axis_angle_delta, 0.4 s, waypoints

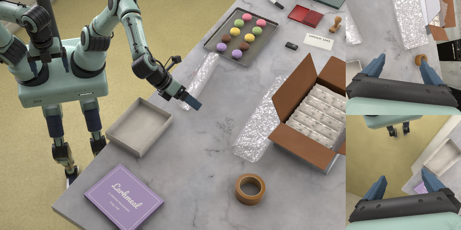R 297 12 1235, 0 0 -100, 0 100 0, 94. L 453 463 1143, 18 66 -73, 84 29 46, 94. Camera 1448 194 2392, -60 13 -79, 20 98 0

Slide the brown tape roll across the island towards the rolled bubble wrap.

right position: 0.0 0.0 0.0
left position: 7.2 4.6 -4.6; rotation: 0.58 0.16 -0.80 28.7
